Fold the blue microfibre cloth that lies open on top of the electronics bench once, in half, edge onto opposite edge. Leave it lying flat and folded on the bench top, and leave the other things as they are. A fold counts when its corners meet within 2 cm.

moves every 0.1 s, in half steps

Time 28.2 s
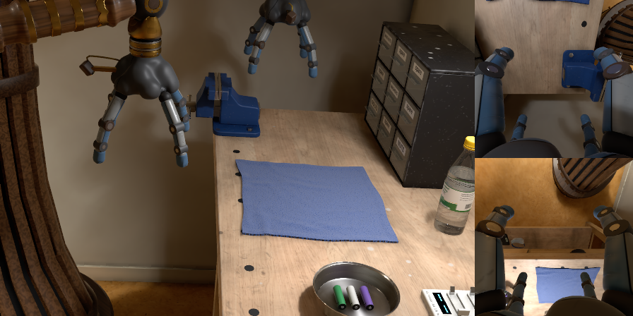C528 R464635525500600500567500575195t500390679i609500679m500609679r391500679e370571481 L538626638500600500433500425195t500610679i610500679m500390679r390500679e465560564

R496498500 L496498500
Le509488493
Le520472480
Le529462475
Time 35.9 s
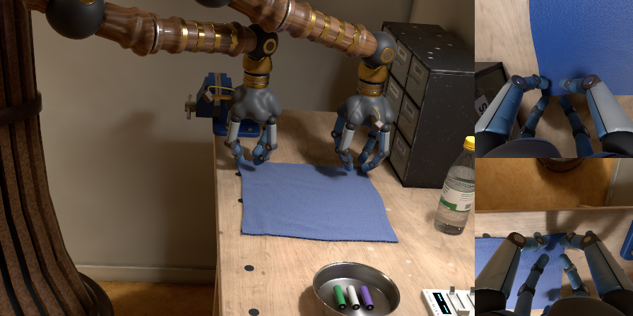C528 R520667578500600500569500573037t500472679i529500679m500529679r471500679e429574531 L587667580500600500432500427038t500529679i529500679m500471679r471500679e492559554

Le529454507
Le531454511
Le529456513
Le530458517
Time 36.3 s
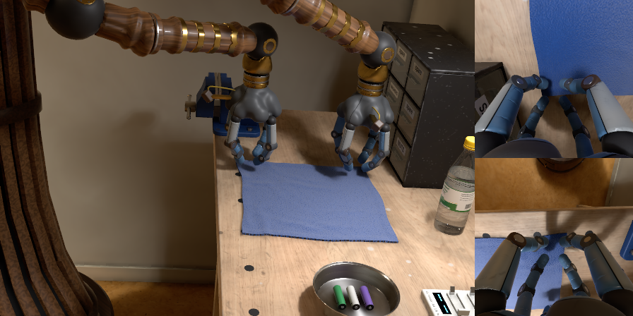C528 R520667578500600500569500573037t500472679i529500679m500529679r471500679e429574531 L587667580500600500432500427038t500529679i529500679m500471679r471500679e497548553

Le526460519
Le528464523
Le526466525
Le526468527
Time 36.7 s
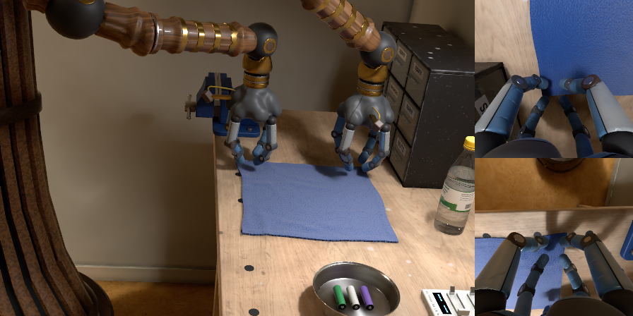C528 R520667578500600500569500573037t500472679i529500679m500529679r471500679e429574531 L587667580500600500432500427038t500529679i529500679m500471679r471500679e502537556

Le527468531
L496496502500500500500e527470533
Le520484526
hold
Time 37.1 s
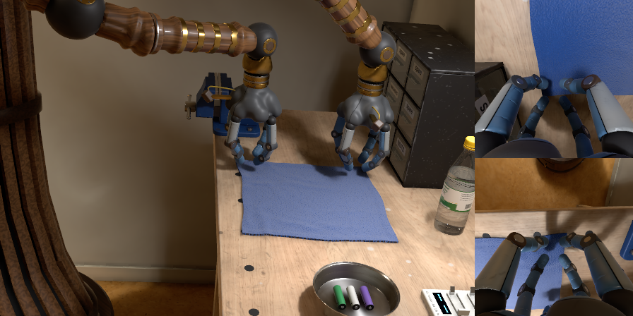C528 R520667578500600500569500573037t500472679i529500679m500529679r471500679e429574531 L587667580500600500432500427038t500529679i529500679m500471679r471500679e507529561

hold
hold
hold
R496502500 L498502500
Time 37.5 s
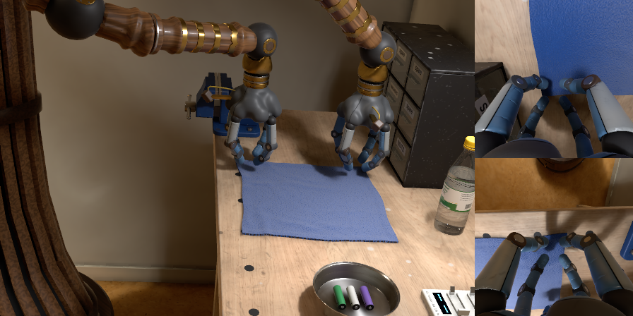C528 R520667578500600500569500573037t500472679i529500679m500529679r471500679e429574531 L587667580500600500432500427038t500529679i529500679m500471679r471500679e507529561

R498506502 L500506502e501532508
R498508502 L500508502e497534506
R498508500502500500500 L500508502e497532506
R498508500 L500508500e495532506
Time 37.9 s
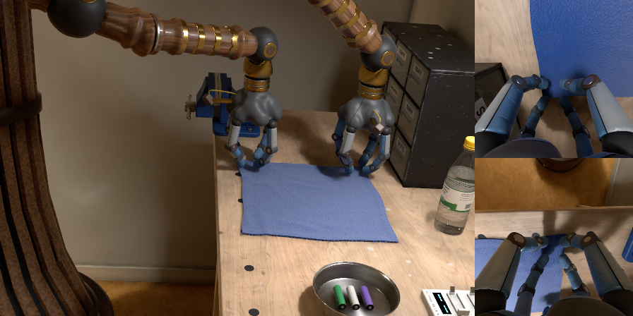C528 R521669579499600501569500573037t500472679i529500679m500529679r471500679e430573533 L587669580500600500432500427038t500529679i529500679m500471679r471500679e507533561

R496508500500500498500 L498508500e495532506
R496508500 L496508500e495530506
R496508500 L496508500e495532506
R494508499 L496510500e495530508
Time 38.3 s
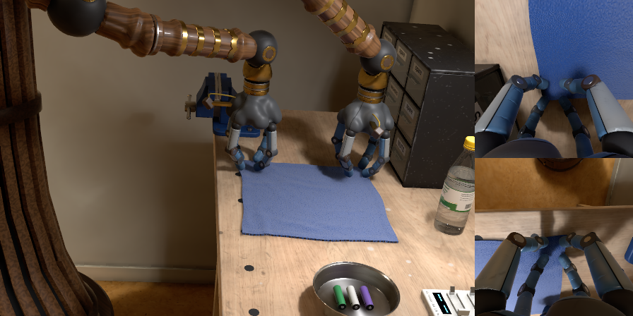C528 R521671579500600500569499573037t500472679i528500678m500528679r472500679e429573534 L587671580500600500432500427037t500529679i528500678m500472679r471500679e505538560

R496498500 L496498500t500500499e503510508
R496496500
Ri501500501 Li500500501
hold
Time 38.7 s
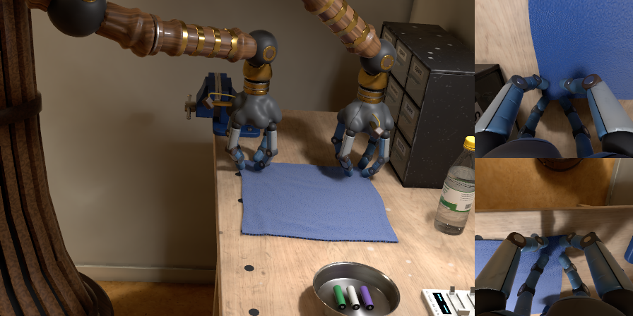C528 R521671579500600500569500573037t500472679i528500679m500528679r472500679e429573534 L587671580500600500432500427037t500529678i528500679m500472678r471500679e505537560

Lt500500501
hold
Rr500500501 L498498502i501500500
R494502499 L498500502
R494504499 L498504500m500499501e497522508
Le495524506
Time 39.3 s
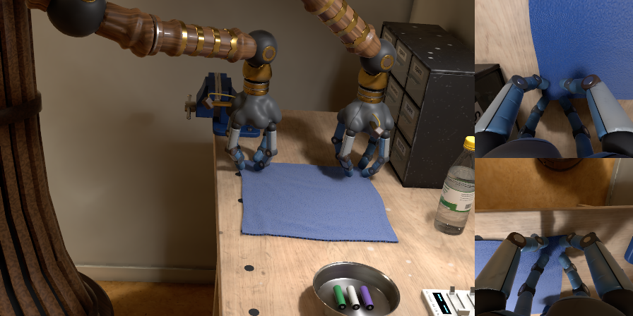C528 R521671579500600500569499573037t500472679i528500679m500528679r472500679e429573534 L587671580500600500432500427037t500529679i528501678m500472679r471500679e505538560

hold
Rt500499501 Li502499501
Rr499500500
Rt500500501i500500501r502500500 Lt500498500i501499501m501500501r501500500
Rt500505500i495500500m500496500r506500500 Lt500494500i496500501m501505500r505500500
hold
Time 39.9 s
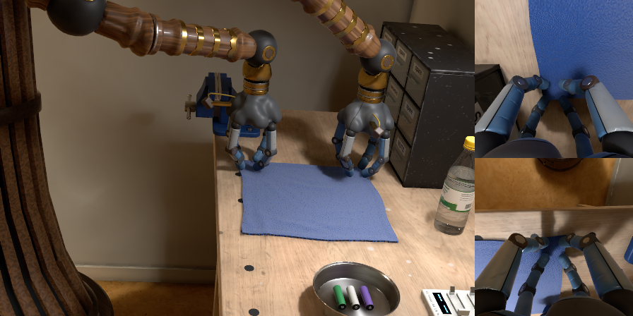C528 R521671579500600500569499573033t500474679i526500679m500527679r474500680e429573534 L588671580500600500432500427032t500525679i526500679m500474679r473500679e505539560

Rt500506500i495500500m500495501r506500500 Lt500494500i495500500m500506500r505500500
Rt500505500i495500500m500495500r507500499 Lt500494500i494500500m500505500r506500500
Rt500505500i495500500m500494500r507499499 Lt500493499i494500500m500505500r506500500
Rt500506500i495500500m500493499r507499499 Lt500493499i495500500m500505500r506499499
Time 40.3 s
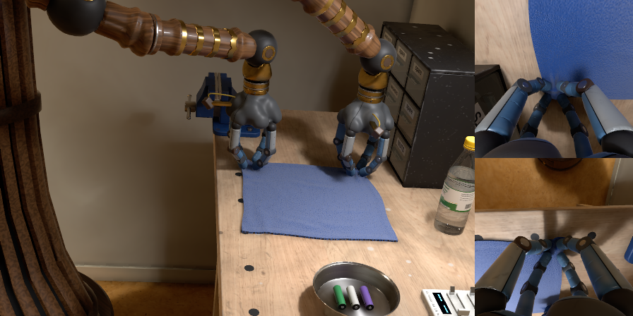C528 R521671579501600500569499573022t500481679i520500679m499523680r478501680e429573534 L587671580500600500432500427020t500520680i520500679m500480679r478501680e505539560

Rt500505500i495500500m501493499r502499499 Lt500499499i494500500m500505500r507499499
Rt500506500i495500500m501493499 L498502502i494500500m500505500r507499499
Rt500506500i495500500m501493499 Li495500500m500505500r502499499
Rt500506500i495500500m501493499 Li494500500m500506500
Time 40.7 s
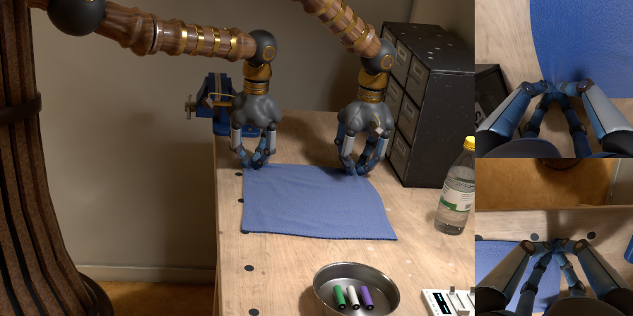C528 R521671579501600500569499573012t500487680i515500679m499518680r479501679e429573534 L587671580500600500432500427015t500520679i514501680m500485680r481501680e505539560

Rt500506499i494500499m501498498 Li494500500m500506500
Rt500502499i493499499 Li493499499m501507499
R494504497t500505497i494499497m501493497r505499498 Lt500491496i487499492m501513492r513498494
Rt500516490i478498486m501476487r521499488 Lt500480488i471498479m502529479r529499482
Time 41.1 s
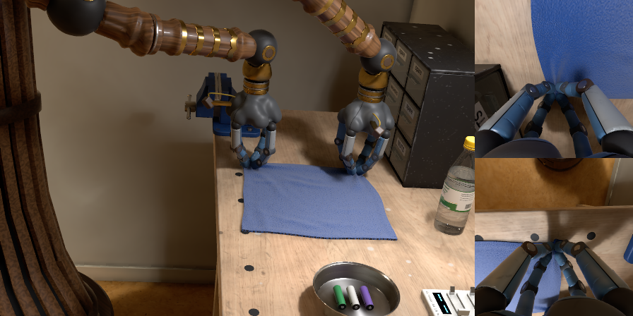C528 R521671579500600501569499573007t500489679i513502680m499516679r481500678e429573534 L588671580500600500432500427009t500517678i511503679m497489679r484501678e505539560

Rt500527482i464498472m501462474r535500476 Lt500471481i459497465m503541465r541499470
Rt500531477i458498464m501459466r536500471 L496502502t500472481i459497465m503541465r537498471
Rm502463469r531499474
Rt500528479i460496466r530499475 Lr534499473
hold
L496504502
Lm502538467
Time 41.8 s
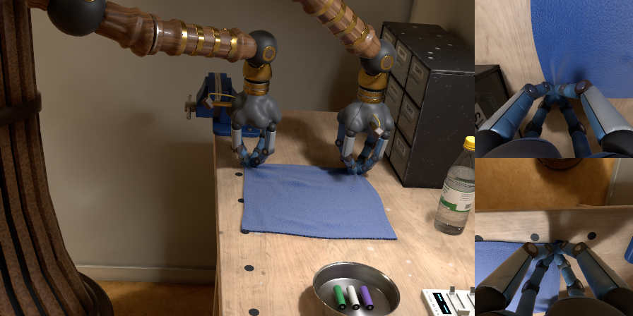C528 R521671579501600501569499573000t500493677i511504678m498510677r490500674e429573534 L587671580500600500432500427003t500514677i509502678m498492677r489501675e505539560

R494504499 L496502504
hold
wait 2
R495496491 L496496496
R496488483 L497488488500500498500e491512491
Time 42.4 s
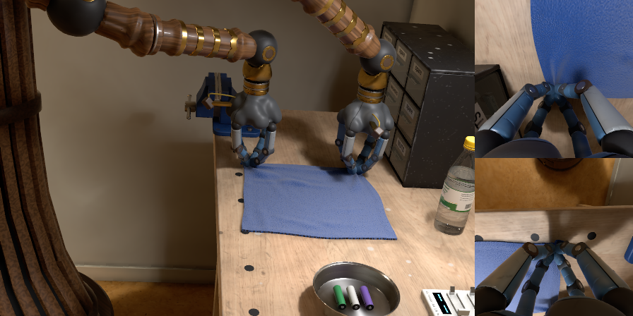C528 R521671578501600500569499573000t500493677i511504678m498510677r490500674e429573534 L587671580500600500432500427002t500514677i509502678m498492677r489501675e504539560

R497474472 L499472474498500498500e484510480
R496458459 L498456460498500498500e484492476
R495448449 L497444449498498496500e485474472
R497444443500498502500 L496440443498500496500e485468472
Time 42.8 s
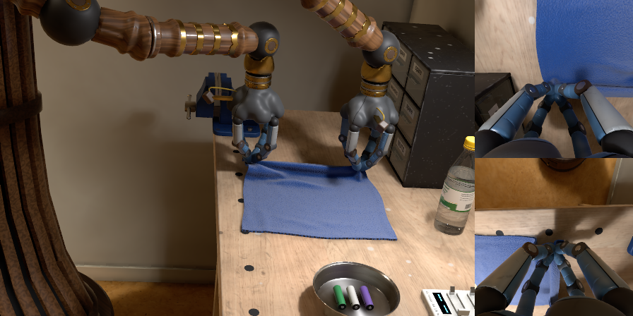C528 R521663570501600500569499573000t500493677i511504678m498510677r490500674e428575523 L588663571502600499433500426002t500514677i509502678m498492677r489501675e500535552

R500442442 L499438446498500496500
R499442444 L501440446498498496500
R500448440 L500446438498500496500
R501456432 L499454432496500496500e484480480
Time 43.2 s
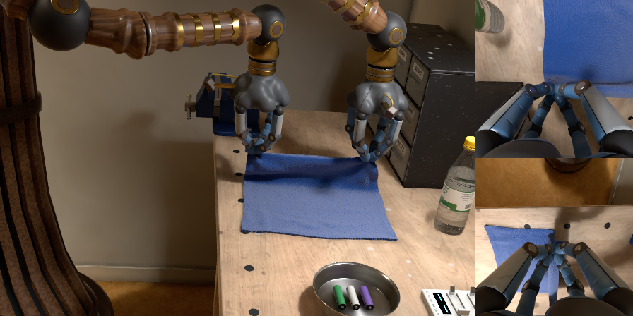C528 R522650557500600500568500573000t500493677i511504678m498510677r489500674e427573511 L588650558505600497433502426002t500514677i509502678m499492677r489501675e494527544

R499470426 L497470425496500496500e485494485
R499486424 L498484421497500494500e483508484
R499508424 L497508425497500494500e491522493
R499528430 L499530430497500494500
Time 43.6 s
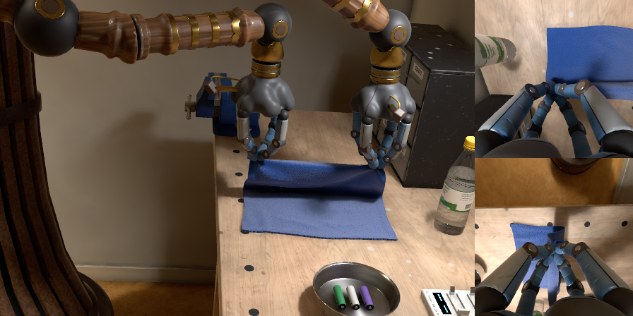C528 R523648540500600501568500573000t500493677i511504678m498510677r489500674e425573502 L588647541509599495433502426002t500514677i509502678m499492677r489501675e490525540

R497548443 L497550445497500494500
R498560458 L498562460496500496500
R497564474 L498564476
R495558487 L497558490e513554531
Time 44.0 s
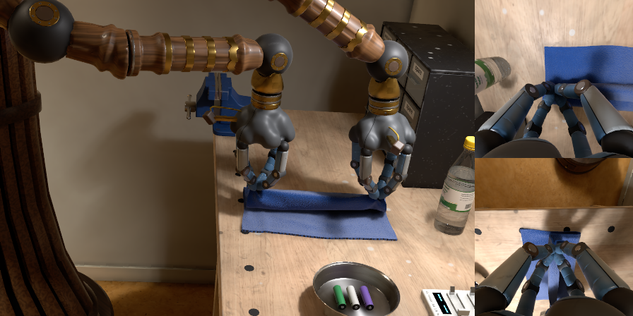C528 R523660529499600501568500573000t500493677i511504678m498510677r489500674e423575501 L589661531511599494433503426002t500514677i509502678m499492677r489501675e490538542

R494542495 L496540498
R496524500 L496520498
L496506500498500498500
R494500499
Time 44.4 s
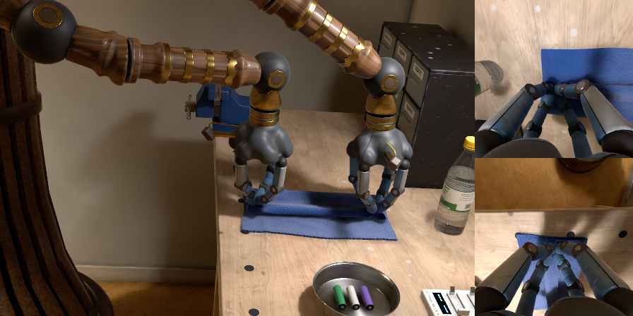C528 R523667529499600500568500573000t500493677i511504678m498510677r489500674e423577504 L589667530512599493433503426002t500514677i509502678m499492677r489501675e491542544

hold
hold
Rt500526480i461496467m502464470r530500476 Lt500476482i461498466m501537468r533499473
Rt500517487i472496478m502474480r521500485 Lt500483488i472498477m501526478r524499482
Rt500497497i495496493m502496495r502500498 Lt500499497i496498493m501503494r503499496
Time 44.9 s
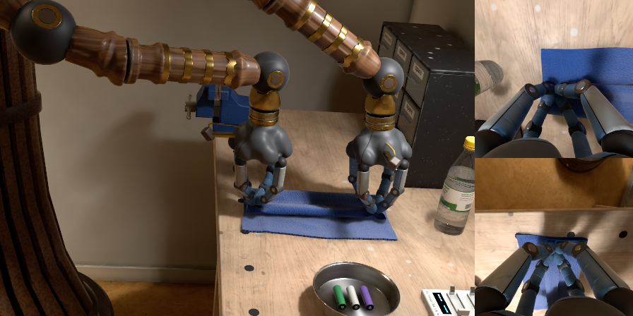C528 R523667529500600500568500573000t500493677i511504678m498510677r489500674e423577503 L589667530512599493433503426002t500514676i509501678m499492677r489501675e491542544

Rt500486500i512496500m502513501r488500504 Lt500510502i513498500m501486501r488499503
Rt500482502i515496502m502516503r487500505 Lt500512503i516499502m501483503r486499505
Lt500512504i517499504m500483504r485499506
Rt500494501i507500502m500507502 Lt500504501i508500502m500492502r493500502
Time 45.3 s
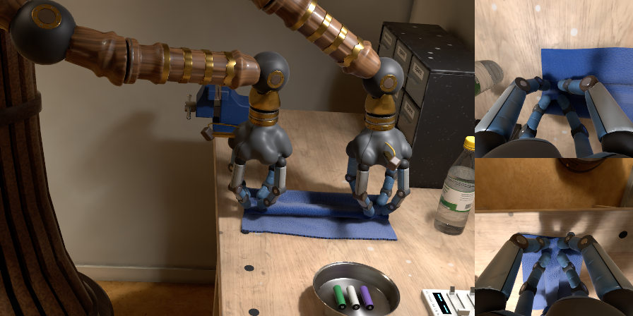C528 R523667529500600500568500573029t500475679i524500679m500524679r477500678e423577503 L589667530512599493433503426031t500526679i525500679m500475679r475500679e491542544

Lr499500500
Rt500501500 Lt500498500i499500500m500501500
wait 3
L496498500
R497500494 L499498494
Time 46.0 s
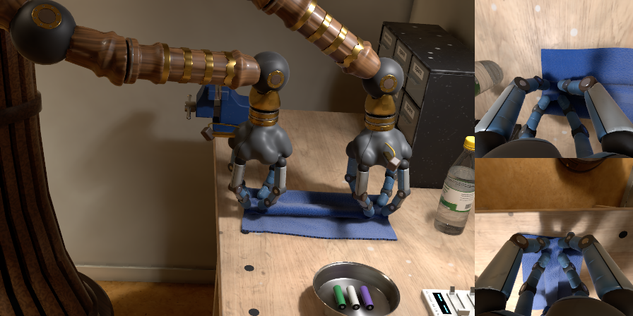C528 R523667529500600500568500573030t500475679i525500679m500525679r476500679e423577503 L589667530512599493433503426030t500525679i525500679m500475679r475500679e491542544

R497500486 L499496486
R497500472 L501496474
R496500459 L500496460
R497500449 L499496450
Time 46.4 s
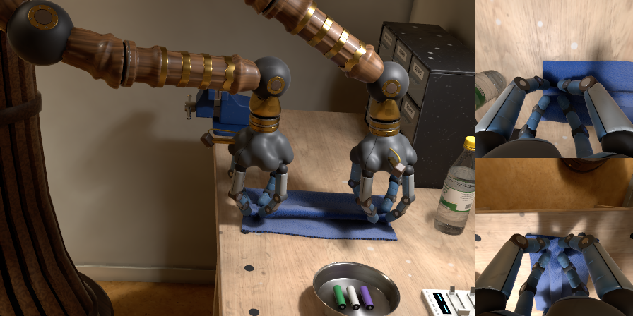C528 R523668522500600500568500573030t500475679i525500679m500525679r476500679e422577501 L590667523512599493433503426030t500525679i525500679m500475679r475500679e491545546

R497496445 L495494445
R497478453e504482478 L497478453
R495460467 L495458467
R496448483 L495444489
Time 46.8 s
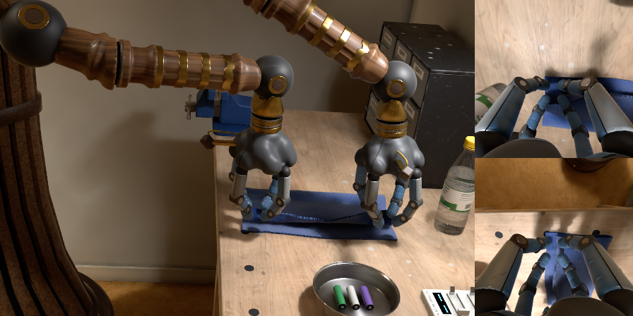C528 R523662512500600500568500573030t500475679i525500679m500525679r476500679e421575495 L590662514512599493433503426030t500525679i525500679m500475679r475500679e491545545

R494444503 L495440508e499458486
R497440514 L496440522
R498442520 L497442528
R498444520 L497444532
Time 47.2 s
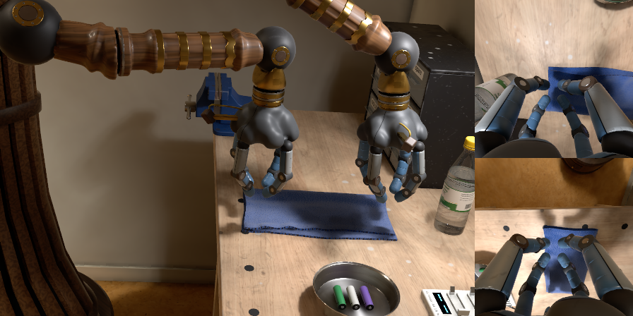C528 R523650516500600500568500573030t500475679i525500679m500525679r476500679e421573491 L590649519512599492433503426030t500525679i525500679m500475679r475500679e488533539

R496444520 L497446528
R494448518 L497450526
R494458516 L496456522e506472503
R497470510 L497468514e506486505
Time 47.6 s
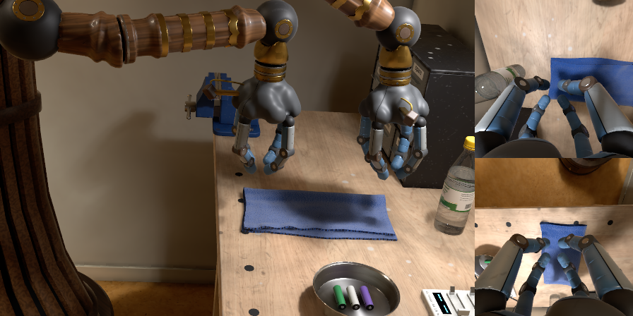C528 R523640519500600500568500573030t500475679i525500679m500525679r476500679e422571490 L590639524513599492433503426030t500525679i525500679m500475679r475500679e486524536

R497480506e512482501 L497478508e507500507
L495492506
L498494502
hold
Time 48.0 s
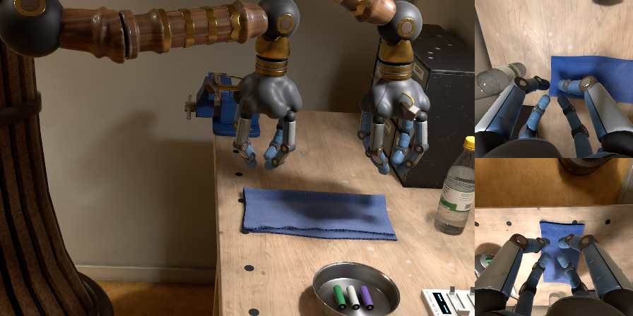C528 R523638520500600500568500573030t500475679i525500679m500525679r476500679e423569490 L590638525512599493433503426030t500525679i525500679m500475679r475500679e486522536

hold
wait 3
L496496498
hold
hold
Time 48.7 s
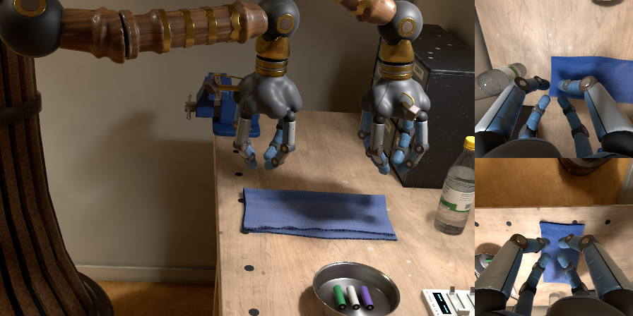C528 R523638520500600500568500573030t500475679i525500679m500525679r476500679e423569490 L590638524512599493433503426030t500525679i525500679m500475679r475500679e486522536

hold
hold
hold
hold
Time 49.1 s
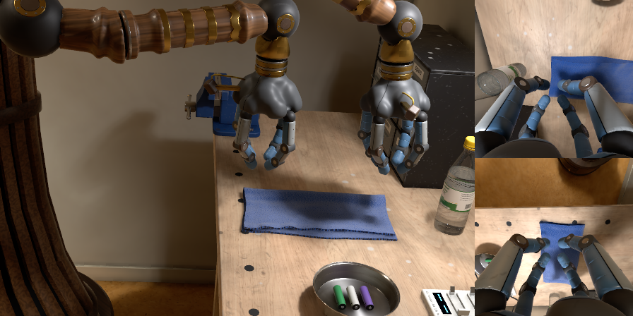C528 R523638520500600500568500573030t500475679i525500679m500525679r476500679e423569490 L590638524512599493433503426030t500525679i525500679m500475679r475500679e486522536

hold
hold
hold
hold
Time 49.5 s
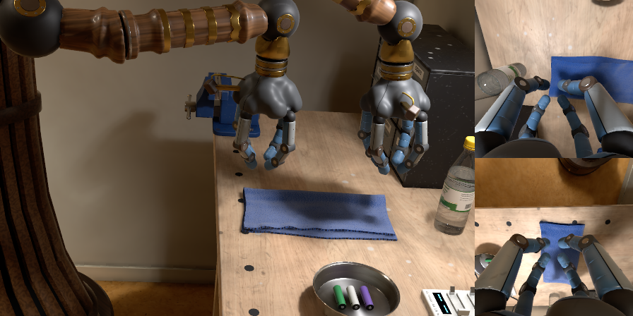C528 R523638520500600500568500573030t500475679i525500679m500525679r476500679e423569490 L590638524512599493433503426030t500525679i525500679m500475679r475500679e486522536

done
